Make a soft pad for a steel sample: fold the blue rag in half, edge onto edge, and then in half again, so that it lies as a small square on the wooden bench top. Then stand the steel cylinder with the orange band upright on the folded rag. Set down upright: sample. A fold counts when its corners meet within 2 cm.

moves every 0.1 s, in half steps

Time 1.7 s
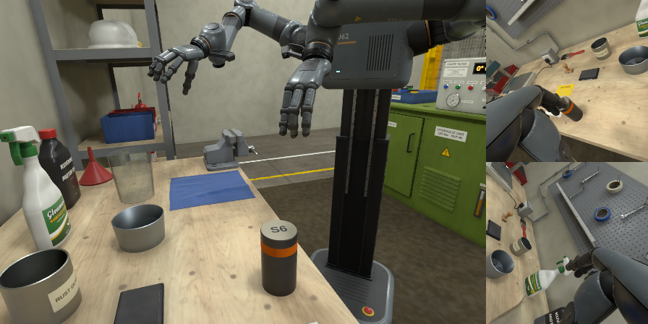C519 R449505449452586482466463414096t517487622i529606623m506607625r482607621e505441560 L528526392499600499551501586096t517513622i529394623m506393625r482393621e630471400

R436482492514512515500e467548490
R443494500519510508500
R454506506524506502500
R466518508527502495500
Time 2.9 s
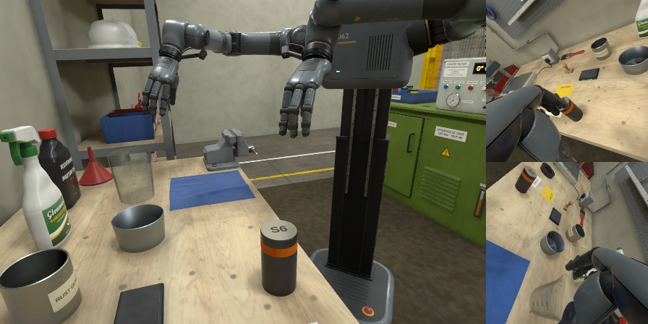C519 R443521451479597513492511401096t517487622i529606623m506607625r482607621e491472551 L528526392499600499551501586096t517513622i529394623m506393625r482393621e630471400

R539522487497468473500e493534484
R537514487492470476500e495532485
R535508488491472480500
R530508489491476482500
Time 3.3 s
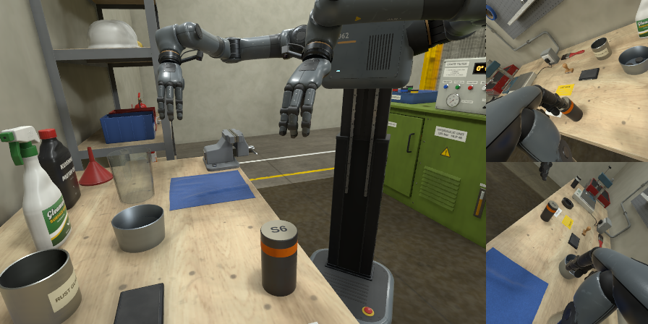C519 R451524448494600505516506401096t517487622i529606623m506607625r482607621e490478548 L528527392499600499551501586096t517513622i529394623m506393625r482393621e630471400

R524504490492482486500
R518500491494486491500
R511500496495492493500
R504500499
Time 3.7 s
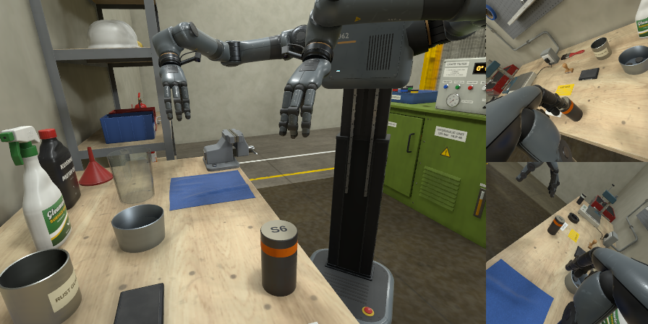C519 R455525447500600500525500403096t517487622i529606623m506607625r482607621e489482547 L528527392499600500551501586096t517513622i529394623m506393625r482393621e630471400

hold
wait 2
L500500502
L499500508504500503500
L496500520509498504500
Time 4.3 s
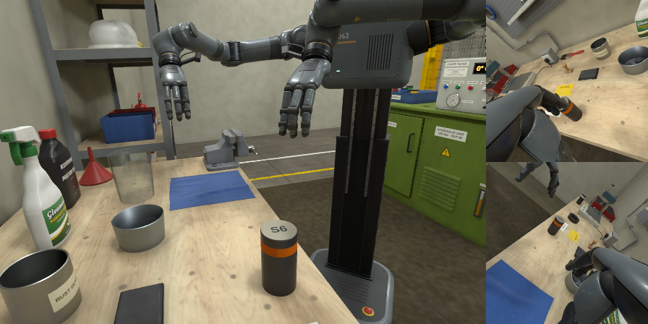C519 R455525447500600500524500403096t517487622i529606623m506607625r482607621e489482547 L528527393499600500551500586096t517513622i529394623m506393625r482393621e630471400

L492500531515498507500e498498500
Re500500500 L490498543519496510500e498492502
Re500500500 L488496553524496511500e498492502
Re500498500 L486496565532494512500e498494502
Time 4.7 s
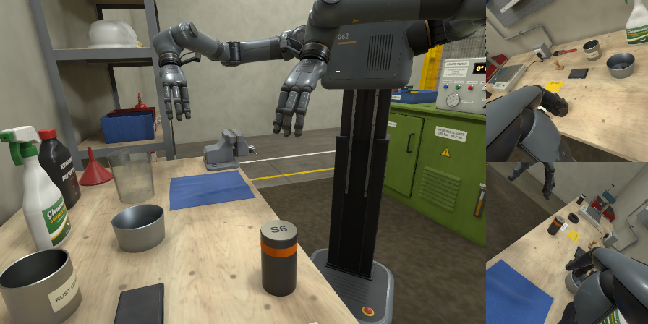C519 R455525447500600500524500403096t517487622i529606623m506607625r482607621e489482547 L526527402492599514549491587096t517513622i529394623m506393625r482393621e630471400

L484490574538490513500e496494501
L484486585544488514500e496492501
L483480590550486513500e498488502
L484472597557482513500e498486502
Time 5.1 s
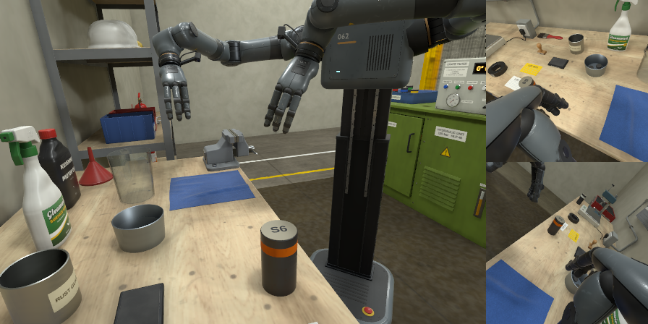C519 R455525447500600500524500403096t517487622i529606623m506607625r482607621e489481547 L522523421480588544543468584096t517513622i529394623m506393625r482393621e629468400

L484462599561478509500e498488502
L485454601566474506500e498488502
L486446599571470503500e498490502
L485436593574464497500e498490502
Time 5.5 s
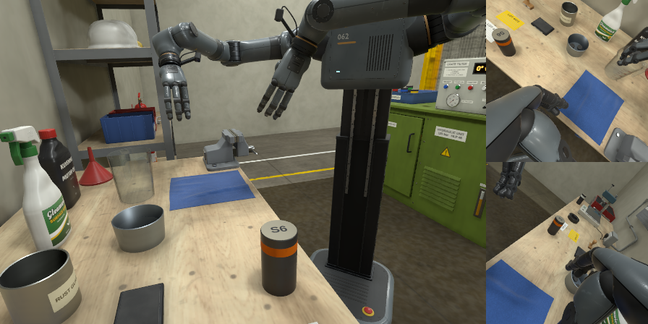C519 R455525447500600500524500403096t517487622i529606623m506607625r482607621e489481547 L517513444464557574531433567096t517513622i529394623m506393625r482393621e628465401

L484430585579460492500e495488503
L482426574581458489500e495488503
L479424559584456483500e500486502
L476424544586452477500e500486502
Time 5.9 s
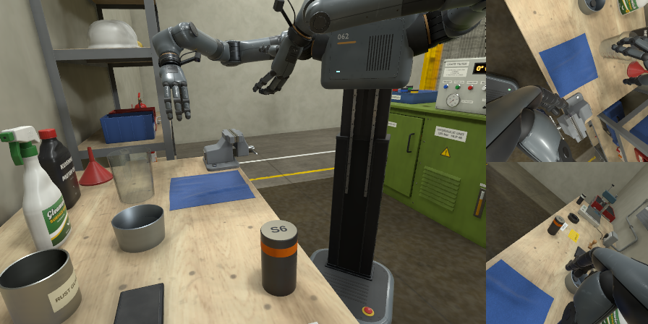C519 R455525447500600500524500403096t517487622i529606623m506607625r482607621e489481547 L513496461442513580509403522096t517513622i529394623m506393625r482393621e627462402

L472430529587450469500e495490503
L471438515588450463500e497486504
L469448502587448459500e497486504
L468462488586446455500e497488504
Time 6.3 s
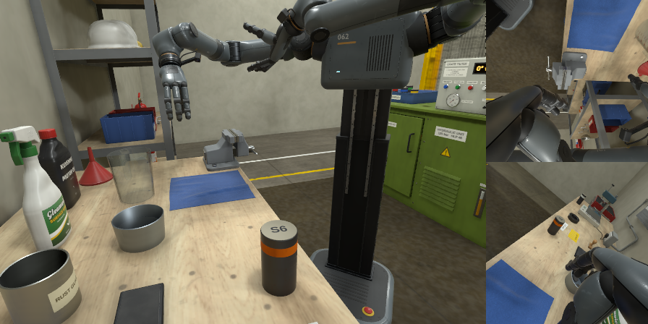C519 R455525447500600500524500403096t517487622i529606623m506607625r482607621e489482547 L505481464415488552487410457096t517513622i529394623m506393625r482393621e626459403

L467476480584446453500e497488504
L471492472583448448500e497488504
L476506467579448446500e499484504
L478518463577448445500e499486504
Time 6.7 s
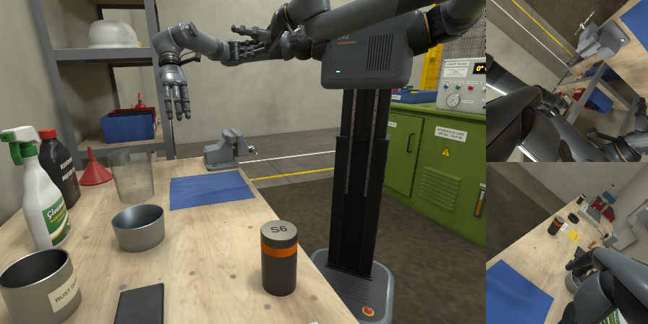C519 R455525447500600500524500403096t517487622i529606623m506607625r482607621e489481547 L498479457401505510488460409096t517513622i529394623m506393625r482393621e625455404

L485532463575448445500e499488504
L492542464571450446500e499486504
L500550465567450445500e502488502
L507554471563452447500
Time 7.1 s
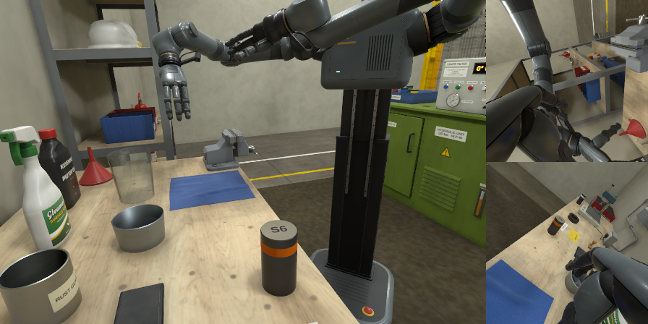C519 R455525447500600500524500403096t517487622i529606623m506607625r482607621e489481547 L496489448412547488520512403096t517513622i529394623m506393625r482393621e625452404

L513556476558454450500
L516556479554458451500
L520554481549460454500
L523550488543462457500
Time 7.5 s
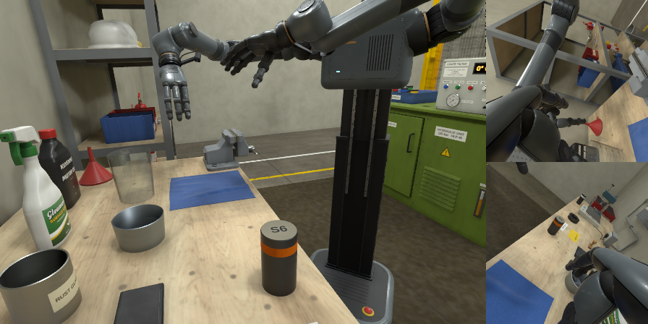C519 R455525447500600500524500403096t517487622i529606623m506607625r482607621e489481547 L500503443440579490558535426096t517513622i529394623m506393625r482393621e625449406

L526548493538464462500e500494502
L525542495533468465500e502502498
L525536495528472471500e500500500
L523530498523478474500e499490504
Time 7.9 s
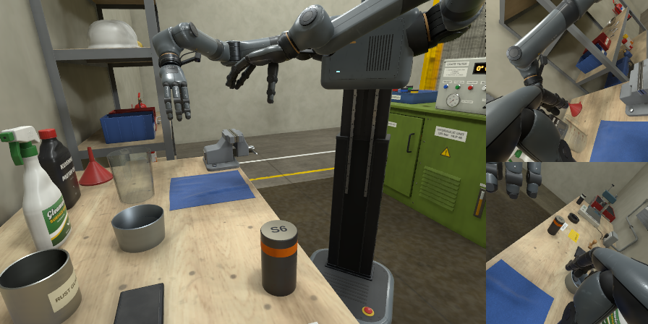C519 R455525447500600500524500403096t517487622i529606623m506607625r482607621e489481547 L507513442464593501582532453096t517513622i529394623m506393625r482393621e625448406

L519524497518482479500e499490504
L514518501513486484500e500494502
L510510500508490489500e500498500
L506506501e500500500
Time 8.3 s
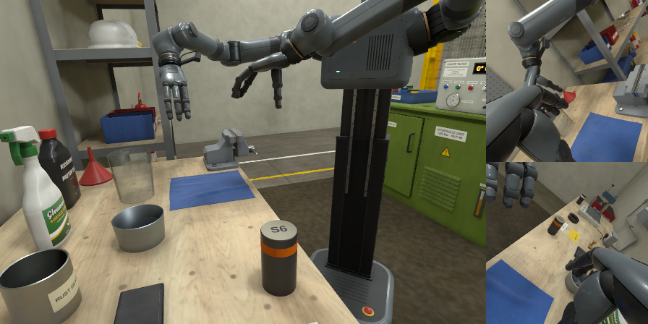C519 R455525447500600500524500403096t517487622i529606623m506607625r482607621e489481547 L510517442476597509590526466096t517513622i529394623m506393625r482393621e625447406

Le498500502
L500500500500500500500
hold
hold
L500502500
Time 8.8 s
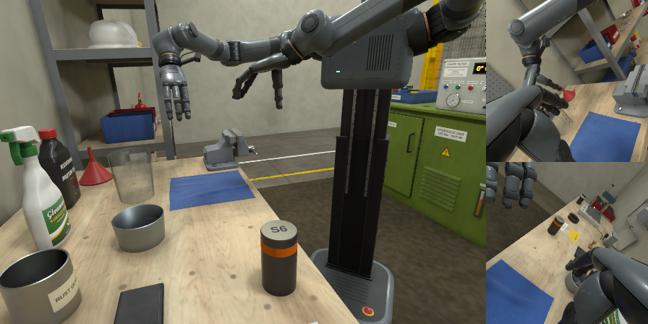C519 R455525447500600500524500403096t517487622i529606623m506607625r482607621e489481547 L510517442476597509591526466096t517513622i529394623m506393625r482393621e625447406

R502510500e500512500 L500510500e500510500
R502524500e500528500 L500524500e500524500
R500538500e500538500 L500538500e500538498
R498548500e500540500 L500548500e501550496
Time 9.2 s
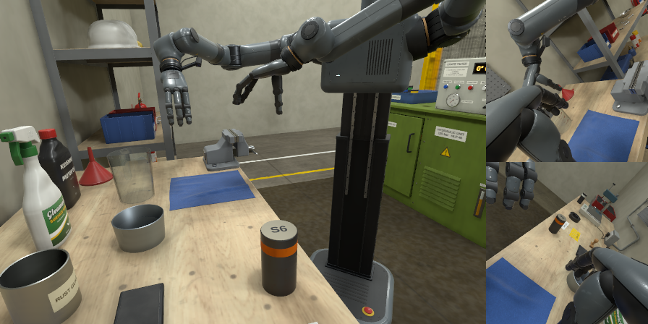C519 R455530447500600500524500403096t517487622i529606623m506607625r482607621e489486547 L510522442476597509590526466096t517513622i529394623m506393625r482393621e624452406

R500550500e500544500 L500548500e500550498
R500546498e500546500 L500546500e500546500
R500544500e500546500 L502544500e500544500
R502542500e500544500 L502542500e500544500
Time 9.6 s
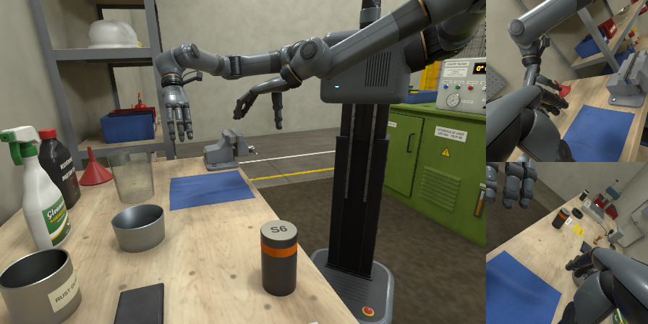C519 R455540447500600500524500403096t517487622i529606623m506607625r482607621e489496547 L510533442476597509590526466096t517513622i529394623m506393625r482393621e624463406

R502542500e500544500 L500542500e500544500
R500542500e500544500 L500544500e500544500
R500542500e500542500 L500542500e500542500
R500542500e500540500 L500540500e500540500
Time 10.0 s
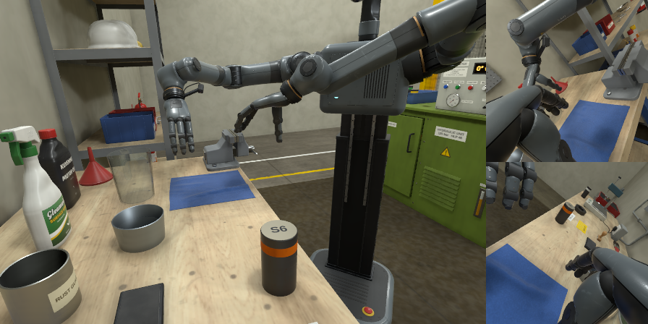C519 R455550447500600500524500403096t517487622i529606623m506607625r482607621e489506547 L510542442476597509590526466096t517513622i529394623m506393625r482393621e624472406

R500540500e500540500 L500538500e500540500
R500534500e500538500 L502534500e502534502
R502522500e500532500 L502524500e501524504
R502508500
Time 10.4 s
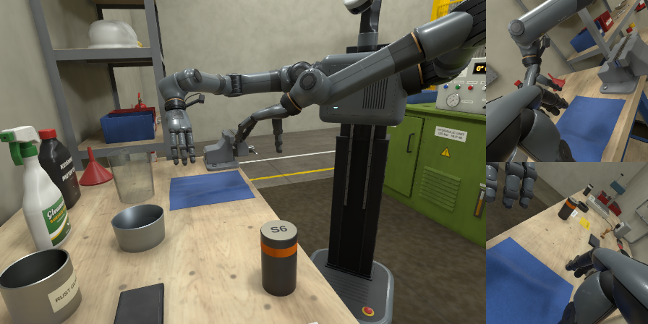C519 R455557447500600500524500403096t517487622i529606623m506607625r482607621e489514547 L510550442476597509591526466096t517513622i529394623m506393625r482393621e625479406

hold
hold
R500502500
hold
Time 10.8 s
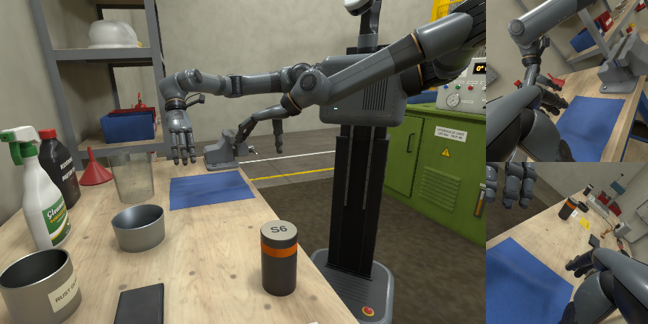C519 R455557447500600500524500403096t517487622i529606623m506607625r482607621e489514547 L511550442476597509590526466096t517513622i529394623m506393625r482393621e625479406

Rt500502501i500498501m500497500r500497500 L498504500t500498501i500502501m500503500r500503500
Rt500508502i499492501m500492500r501492500 L497518504503502507500t500496501i500504501m500505500r500505500
Rt500511501i499489501m500488500r501488500 L494536509506504513500m500505500r500505500
Rt500511501i499489500m500488500r501488500 L490558512510504520500t500497501i500503501m500501500
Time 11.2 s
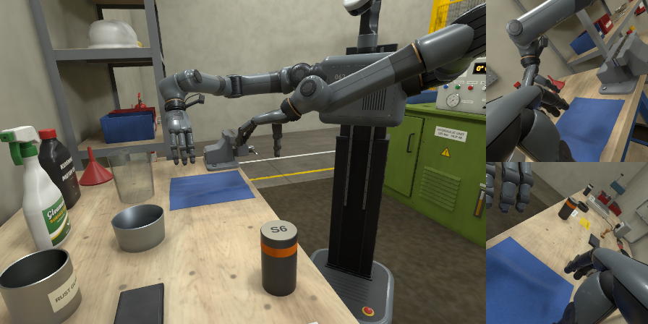C519 R455557447500600500524500403087t517495624i528598625m506599625r483599621e489514547 L509553443472595511589530465095t517509623i529398625m506397625r482398621e625488404

Rt500512500i499489500m500488500r501488500 L485574514511504527500m500501500
Rt500512500i499488500m500488500r501488500 L485588516513506531500i500501500m500501500
Rt500512500i499488500m500488500r501488500 L485592517514506533500
Rt500506500i500495500m500493500r501494500 L485588517515506531500
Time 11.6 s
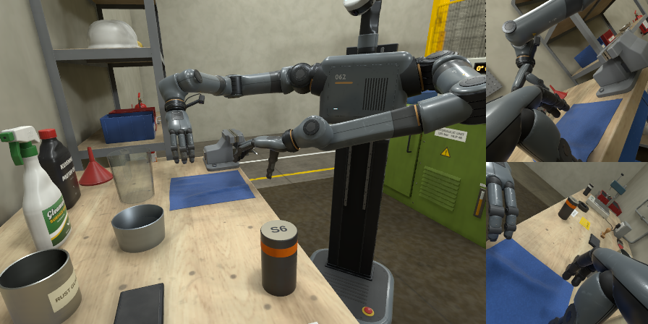C519 R455557446500600500524500403058t517509624i527583625m506584625r484583621e489514546 L506571447454586521579551465092t517508624i528400625m506398625r483399621e630524403

Rt500508500i500496500m500498500r500495500 L485580516513504527500
Rt500499500m500498500r500498500 L490562510509504520500
Rt500503500i500497500m500497500r500497500 L495546505504502511500
Rt500508499i500495499m500496499 L498538502501500504500
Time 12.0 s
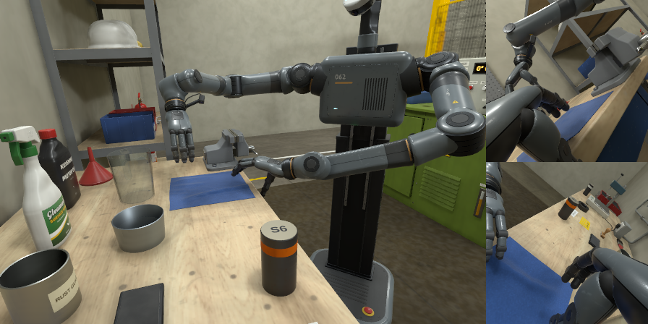C519 R455557447500600500524500403050t517513624i526579625m506580625r485579621e489514547 L503585449443577528570564467092t517508624i529399625m506399625r483399621e630541410

Rt501521497i499489499m500494499 L500534502
Rt500501500i500499500m500499500 L500530502
Rt500494501i500503501 L500526502
Rt499490501 L502516500
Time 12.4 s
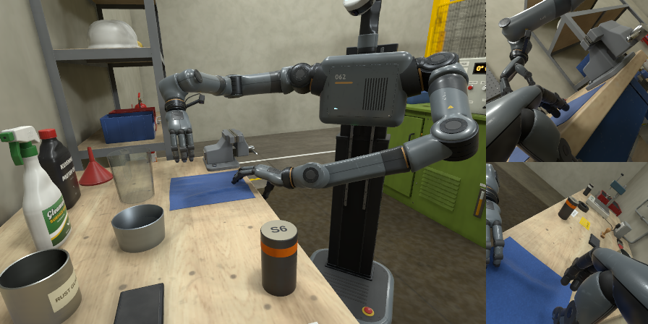C519 R455557447500600500524500403039t517521623i526575625m506577624r485578621e489514547 L503591450442577528569564467092t517508624i529399625m506399625r483399621e629545412

hold
L500500500
L500500500
hold
L500502500
L500506500
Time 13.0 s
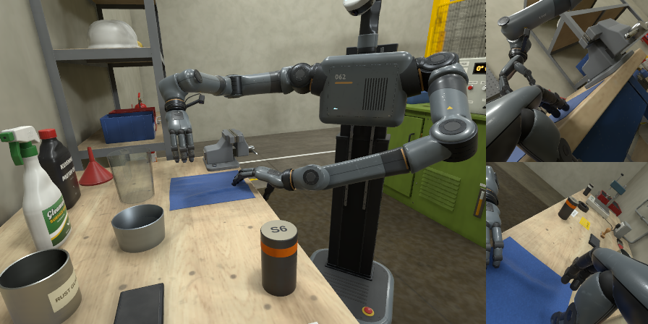C519 R455557447500600500524500403044t517516623i526577625m506577624r485578621e489514546 L503592450442577528569564467092t517508624i529399625m506399625r483399621e629545412

hold
hold
hold
L500504500i500501500
L500506500
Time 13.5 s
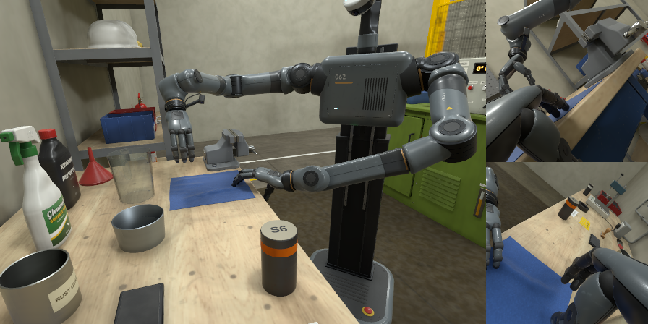C519 R455557447500600500524500403044t517516623i526577625m506577624r485578621e489514546 L503593450442577528569564467093t517508624i529398624m506398624r483399621e629546413

L500506500500500500500m500501500
Li500502501
Li500503501
hold
L502504500m500502501
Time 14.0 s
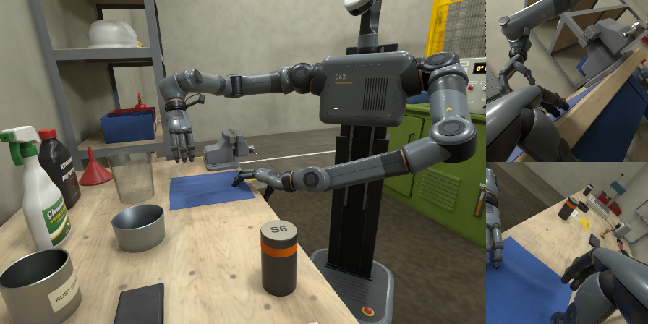C519 R455557447500600500524500403044t517516623i526577625m506577624r485578621e489514546 L503593450442576528569565467093t517508624i529398624m506398624r483399621e629546413

L512504502i500504501
L521504506m500503501
L527504507
L529504505i500504501
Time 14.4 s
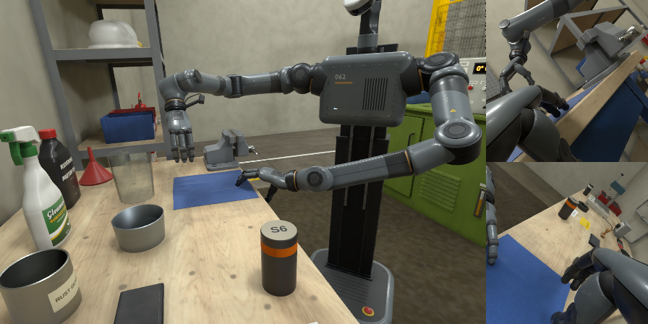C519 R455557447500600500524500403044t517516623i526577625m506577624r485578621e489514547 L506593451442576528569565467093t517508624i529398624m506398625r483399621e633548413

L529504505i500505501
L528504505
L527504507i500504502m500503500
L525506507
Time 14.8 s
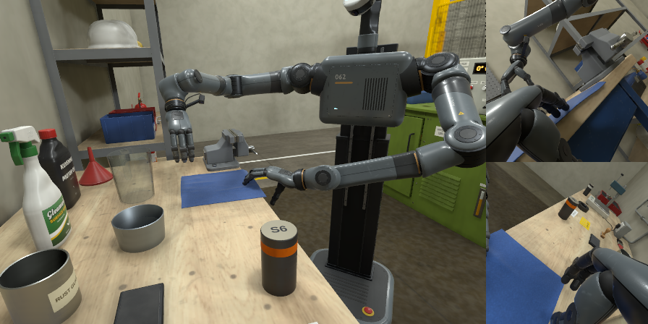C519 R455557447500600500524500403044t517516623i526577625m506577624r485578621e489514546 L512593452442576528569565467093t517508624i529398625m506399625r483399621e639550412

L517506505
Lm500504500
Li500498499
L500502498i500497499
